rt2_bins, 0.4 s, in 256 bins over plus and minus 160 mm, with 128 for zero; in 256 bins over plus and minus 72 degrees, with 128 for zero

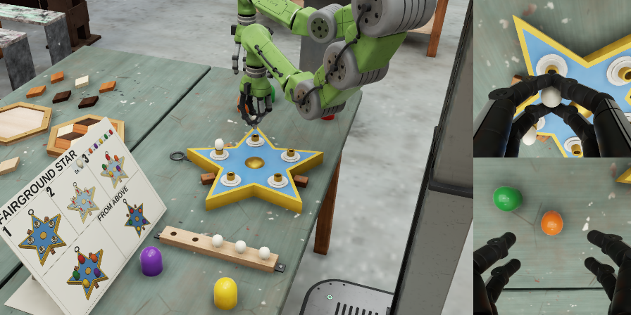R 559 -388 175, 0 0 -100, 0 100 0, 82, tips 18 -49 147, 18 49 147, -18 49 147, -18 -49 147. L 444 -134 126, 0 1 -100, -95 32 1, 0, tips 19 4 146, 18 -6 146, -18 -6 146, -18 5 146. Base. Camera 30 1187 941, 28 -77 -57, -94 -34 0

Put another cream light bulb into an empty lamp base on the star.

0 128 128 128 128 128 128 89 128 128 128 128 128 128 128 128 128 128 128 128 128 125 111 128 128 129 255 128 128 128 128 128 128 128 128 128 128 128 128 128 128 128
